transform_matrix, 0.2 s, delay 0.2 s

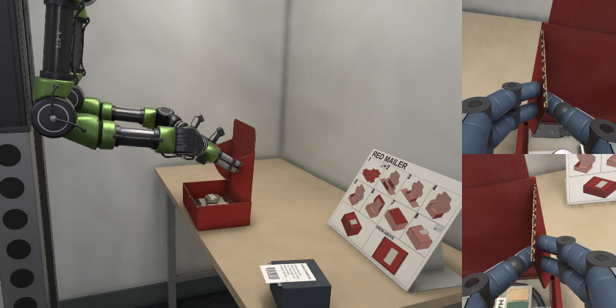R 536 -110 212, 86 8 -50, 4 -100 -9, 0, tips 0 -8 145, 12 6 145, -12 6 145. L 538 127 212, 86 -9 -51, -5 -100 8, 0, tips 0 8 144, 12 -6 145, -12 -6 145. Base. Camera 136 -1285 553, 30 92 -24, 95 -30 2
right matrix: 0.508 0.039 0.860 0.536 -0.056 -0.995 0.078 -0.110 0.859 -0.088 -0.504 0.212; gripper: 0.000; thumb: 0.000 -0.008 0.145; index: 0.012 0.006 0.145; middle: -0.012 0.006 0.145
left matrix: 0.512 -0.052 0.857 0.538 0.045 -0.995 -0.087 0.127 0.858 0.083 -0.508 0.212; gripper: 0.000; thumb: 0.000 0.008 0.144; index: 0.012 -0.006 0.145; middle: -0.012 -0.006 0.145
base: 0.000 0.000 0.000

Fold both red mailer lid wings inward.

right matrix: 0.460 0.046 0.887 0.530 -0.057 -0.995 0.081 -0.109 0.886 -0.088 -0.455 0.209; thumb: 0.000 0.006 0.138; index: 0.012 -0.006 0.140; middle: -0.012 -0.005 0.140
left matrix: 0.466 -0.055 0.883 0.532 0.046 -0.995 -0.086 0.127 0.884 0.081 -0.461 0.209; thumb: 0.000 -0.006 0.138; index: 0.012 0.005 0.140; middle: -0.012 0.005 0.139
